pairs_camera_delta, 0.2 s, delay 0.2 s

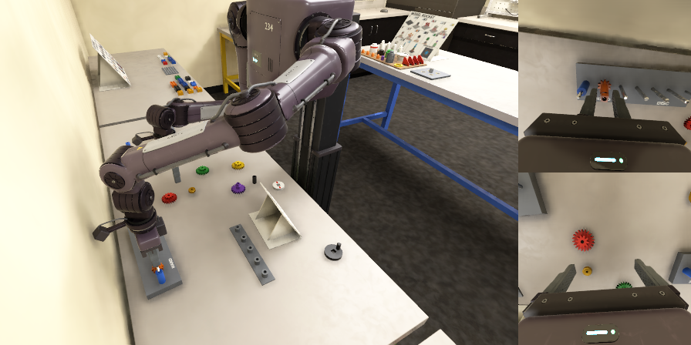R -309 -8 1034, 0 80 60, -50 -52 69, 110. L -272 218 752, -1 80 60, -49 -53 69, 28. Base. Camera 699, 0 -80 -60

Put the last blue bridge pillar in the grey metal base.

R: position x=-6 y=-4 z=+3 rotation rx=+0.0 ry=+0.0 rz=-0.1 grip=-9 | L: position x=+0 y=-5 z=-5 rotation rx=+0.0 ry=+0.0 rz=-0.1 | base forward=+0 left=+0 turn_left=+0.0
